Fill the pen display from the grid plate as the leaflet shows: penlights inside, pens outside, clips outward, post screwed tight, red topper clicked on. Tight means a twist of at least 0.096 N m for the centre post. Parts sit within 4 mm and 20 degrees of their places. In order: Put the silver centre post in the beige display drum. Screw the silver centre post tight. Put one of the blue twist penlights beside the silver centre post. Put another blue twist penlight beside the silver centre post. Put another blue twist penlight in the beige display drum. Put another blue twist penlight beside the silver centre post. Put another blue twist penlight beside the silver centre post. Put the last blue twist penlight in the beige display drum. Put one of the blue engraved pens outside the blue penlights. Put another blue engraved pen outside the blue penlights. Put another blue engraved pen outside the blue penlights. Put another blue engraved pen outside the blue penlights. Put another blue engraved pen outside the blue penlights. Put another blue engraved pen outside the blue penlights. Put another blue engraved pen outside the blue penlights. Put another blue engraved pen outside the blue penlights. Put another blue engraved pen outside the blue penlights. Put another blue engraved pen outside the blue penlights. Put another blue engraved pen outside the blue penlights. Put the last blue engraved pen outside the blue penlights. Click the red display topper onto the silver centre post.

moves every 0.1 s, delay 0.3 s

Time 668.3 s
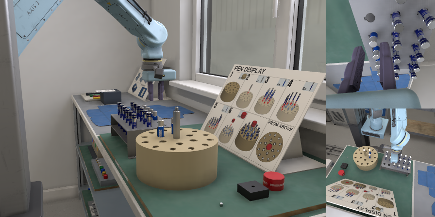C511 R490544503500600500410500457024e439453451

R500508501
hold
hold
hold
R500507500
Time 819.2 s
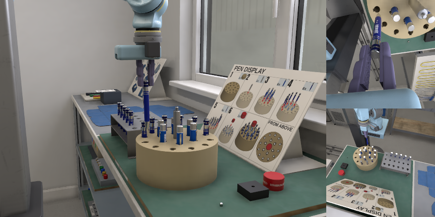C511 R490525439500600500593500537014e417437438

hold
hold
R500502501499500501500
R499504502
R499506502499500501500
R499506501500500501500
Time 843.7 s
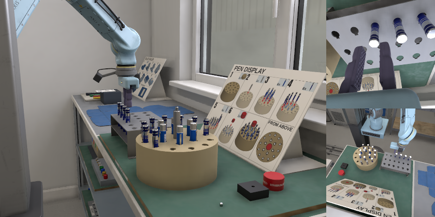C511 R469549503500600500463500593023e421450457

R499505500
R500509500
R501511500
R500512500
R500511499
R501509498
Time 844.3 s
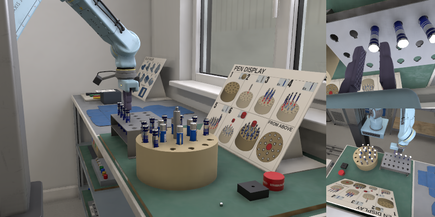C511 R468552503500600500464500593023e421451458

R501506498
hold
hold
hold
hold
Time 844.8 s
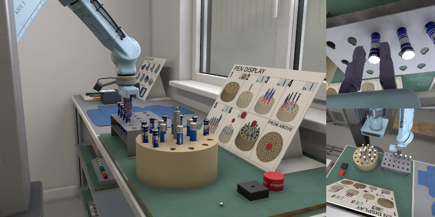C511 R469556503500600500464500593023e423453460

hold
R500500500500500500486
hold
hold
hold
hold
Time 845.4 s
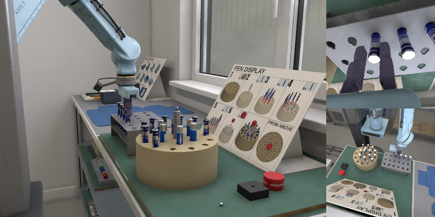C511 R469556503500600500464500593016e423453460

R500500500500500500495
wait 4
R500493500
R500483500
R500470500
R500462500
R500457500
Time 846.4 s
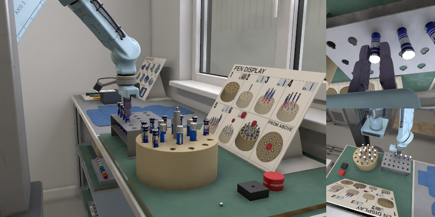C511 R469555503500600500464500593014e422452460

R500457499
R501458497500502500500
R503460494500505500500
R507464486499511500500
R512471478500517500500
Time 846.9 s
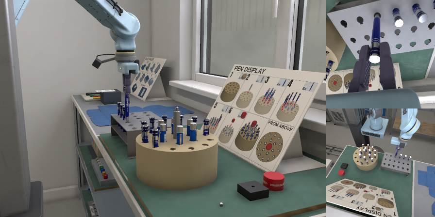C511 R469535502500600500464500593014e418445451

R514483471500522500500
R515494467500525500500
R516499467500526500500
R517500466500526501500
R516500467500526500500
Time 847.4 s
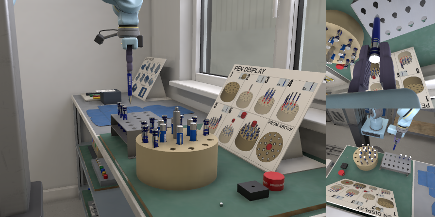C511 R473518493500600500488500599014e416439442

R516500466499526500500
R516500466500526500500
R517500465500527500500
R516499466500526500500
R516500467500525500500
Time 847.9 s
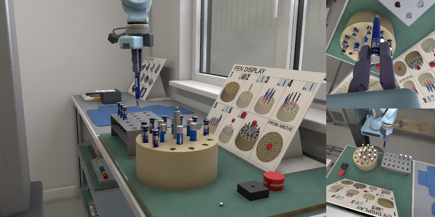C511 R482518474500600500537500593014e416436436

R517500467500526500500
R517500466500526500500
R516500466499525500500
R516500466499526500500
R517500466500527500500
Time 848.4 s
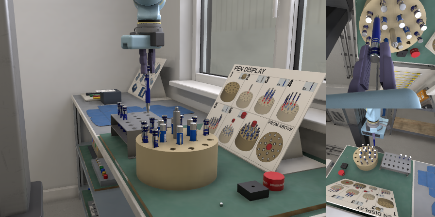C511 R491518456500600500577499563014e419435433

R517500466500526500500
R517501466500526500500
R516504468500525500500
R513516473500521500500
R510527481500515499500
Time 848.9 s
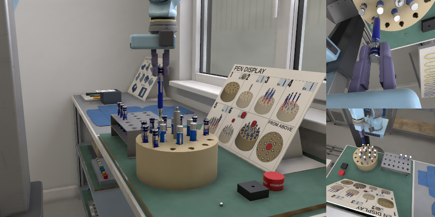C511 R500518437500600500598500519014e424437434

R505527490500508499500
R501521496
R500510500
hold
hold
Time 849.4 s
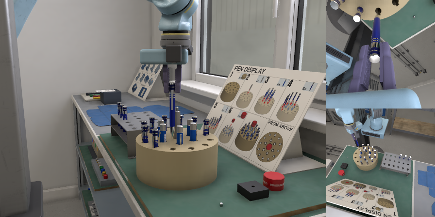C511 R506527425501600500599499485014e433442438

hold
R500501500
R500503499500500501500
R501505499
R501506500
R500506500
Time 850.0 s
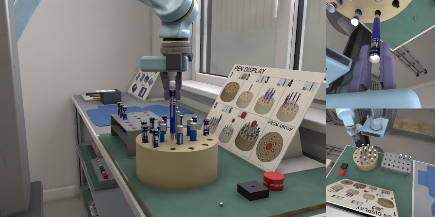C511 R506530425501600500599499485014e434443439

R500506500
R500505500
R499505500
R499506499
R500506499
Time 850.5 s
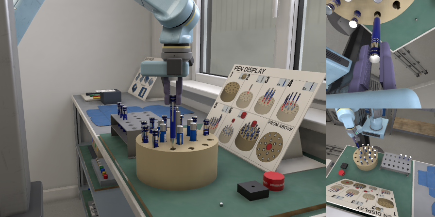C511 R506533424500600500599500485014e436444440

R501505500
R500505501
R500505500
R500505500
R500506500
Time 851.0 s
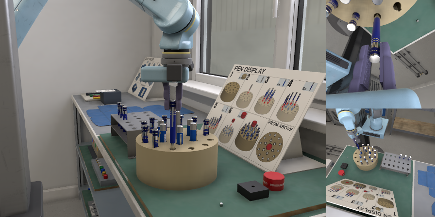C511 R506536424500600500599500485014e437445441

R500506500
R500505500
R500505500
R500506500
R500506500
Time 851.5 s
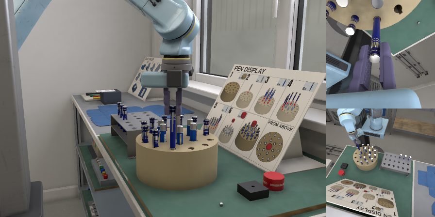C511 R506539424500600500599500485014e439446442

R500506500
R500506500
R500506500
R500505500
R500505500
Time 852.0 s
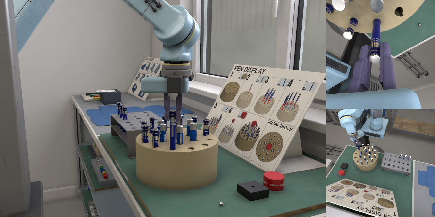C511 R506542424500600500599500485014e440447443

R500505500
R500506500
R500506500
R500505500
R500505499
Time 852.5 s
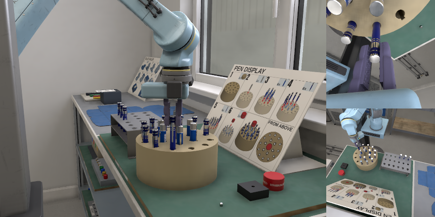C511 R506546424500600500599500485014e442449443

R500506500
R500506500
R500506500
R500506500
R500505501
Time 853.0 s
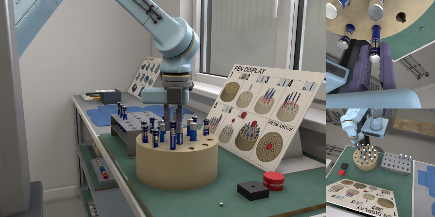C511 R506548424500600500599500485014e443450444

R500505500
R500505500
R500506500
R500505500
R500503500
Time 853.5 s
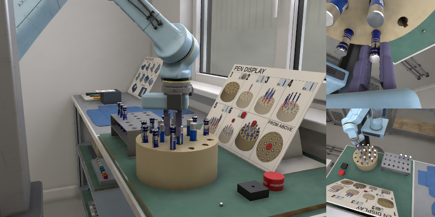C511 R506552424500600500599500485014e445451445

R500502500
R501502500
R501503500
hold
R500500500
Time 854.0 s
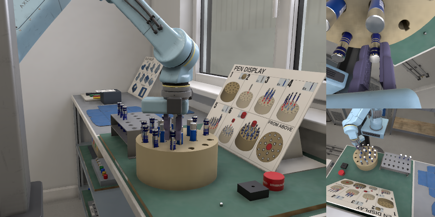C511 R506554424500600500599500485014e446452445

hold
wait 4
R500500500500500500514
R500500500500500500509
hold
hold
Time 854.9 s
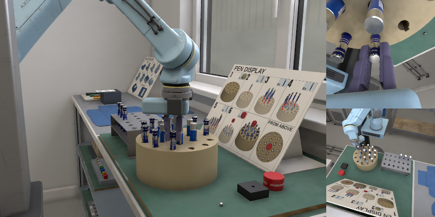C511 R506554424500600500599500485014e446453446

R501500500
R502499500
hold
hold
hold
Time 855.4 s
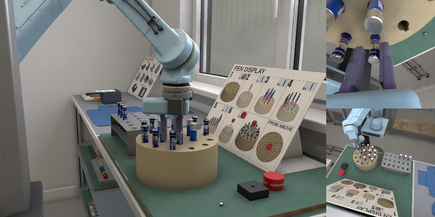C511 R507554424500600500599500485023e446453446

R500493500
R500484500500499500500
R498473502500498500500
R497466507500495500500
R491471518500488500500
R486482528500481500500
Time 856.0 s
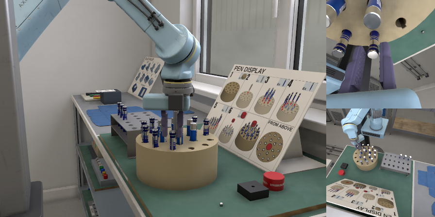C511 R507551424500600500599500486023e445451445

R483494535500477500500
R482499537500475500500
R482501538500474500500
R483501537500475500500
R483500537500475500500
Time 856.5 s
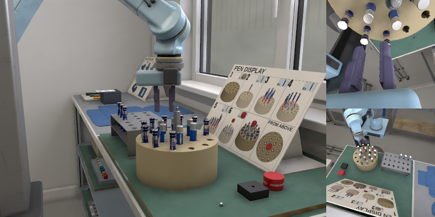C511 R502539435500600500599500512023e433444442

R482500538500475500500
R482500538500475500500
R482501538500475500500
R482500536500475500500
R481500537500475500500
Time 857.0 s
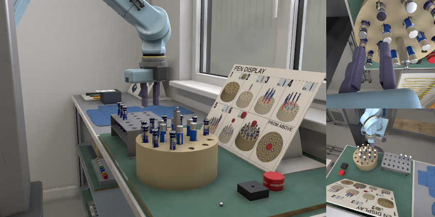C511 R492539456500600500582500557023e426442444

R481500537500475500500
R482501537500475500500
R483501538501475500500
R482501538501475500500
R482500537500475500500
